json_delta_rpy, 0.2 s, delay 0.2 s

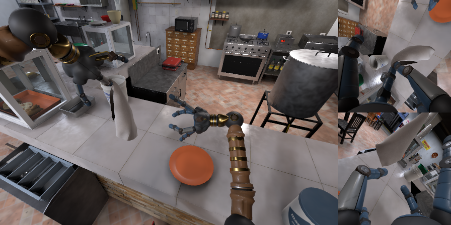R 592 -619 241, 59 78 -20, 80 -60 0, 60, tips 0 -40 179, 146 0 157, 0 40 179, -145 0 159. L 692 -360 474, 47 -40 -79, -85 -45 -28, 0, tips 0 10 183, 115 0 177, 0 -6 182, -116 0 177. Camera 88 -375 771, 70 -30 -65, -40 -92 -1

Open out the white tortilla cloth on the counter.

{}
